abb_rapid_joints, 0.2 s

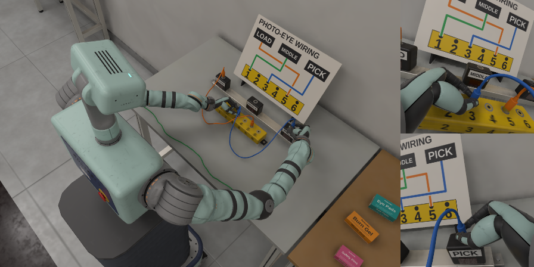R joints 43 31 -27 53 93 -32 29, 666 -206 99, 25 79 -56, 95 -30 1, 1, tips 14 29 104, 14 49 106, 6 37 53. L joints 37 24 -48 70 21 -16 108, 581 26 53, 23 -87 -44, -96 -29 6, 0, tips 15 -31 104, 13 -49 105, 6 -37 53. Torso joints 346. Base. Camera -157 -516 1212, 39 41 -83, 73 -69 0
T_ROB_R: MoveAbsJ [42.6,31.2,-26.6,52.5,93.1,-31.8,29.1], vmax, fine, tool0;
T_ROB_R: g_MoveTo 1.3;
T_ROB_R: Set_thumb [14.5,29.5,104.0];
T_ROB_R: Set_index [13.5,49.1,106.3];
T_ROB_R: Set_middle [5.6,37.5,52.6];
T_ROB_L: MoveAbsJ [37.0,24.0,-48.3,70.2,21.0,-15.5,107.6], vmax, fine, tool0;
T_ROB_L: g_MoveTo 0.2;
T_ROB_L: Set_thumb [14.6,-30.6,104.0];
T_ROB_L: Set_index [13.2,-49.5,104.8];
T_ROB_L: Set_middle [5.6,-37.2,53.1];
Set_torso [345.7];
Set_base [0.0,0.0,0.0];

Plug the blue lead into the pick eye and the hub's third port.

T_ROB_R: MoveAbsJ [42.5,31.9,-27.2,53.7,92.0,-32.0,31.3], vmax, fine, tool0;
T_ROB_R: g_MoveTo 0.0;
T_ROB_R: Set_thumb [16.4,56.7,90.9];
T_ROB_R: Set_index [19.6,18.4,90.3];
T_ROB_R: Set_middle [5.6,37.5,52.5];
T_ROB_L: MoveAbsJ [37.0,24.5,-48.2,71.5,21.7,-17.0,108.0], vmax, fine, tool0;
T_ROB_L: g_MoveTo 0.0;
T_ROB_L: Set_thumb [15.8,-57.4,90.9];
T_ROB_L: Set_index [19.1,-23.9,91.2];
T_ROB_L: Set_middle [5.5,-37.9,52.9];
Set_base [0.1,0.0,0.0];
